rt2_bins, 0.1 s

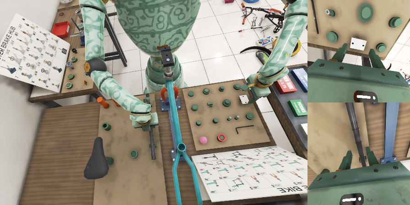R 537 -129 96, -1 0 -100, -1 100 0, 42. L 433 412 69, 0 0 -100, -100 -1 0, 66. Base. Camera 746 -36 787, -44 -7 -90, 10 99 -13

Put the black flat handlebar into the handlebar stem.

0 128 127 126 128 128 128 158 128 128 128 128 128 128 102 128 128 128
